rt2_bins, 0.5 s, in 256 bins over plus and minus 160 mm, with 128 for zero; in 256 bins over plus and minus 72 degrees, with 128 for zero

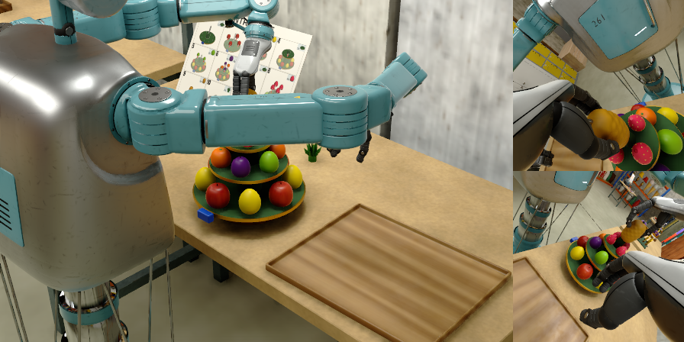R 483 -310 1083, -1 0 -100, -21 98 0, 42, tips 15 18 124, 21 75 126, 4 75 125. L 442 -55 1140, 0 -1 -100, 89 46 -1, 48, tips 16 -14 125, 21 -77 126, 4 -77 125. Base. Camera -697 -1176 1897, 62 60 -51, 69 -73 -2

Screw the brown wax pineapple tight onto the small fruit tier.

0 128 128 128 128 128 128 143 128 128 128 128 128 128 128 128 128 128 128 127 128 128 128 119 129 137 129 128 124 129 128 126 128 128 128 128
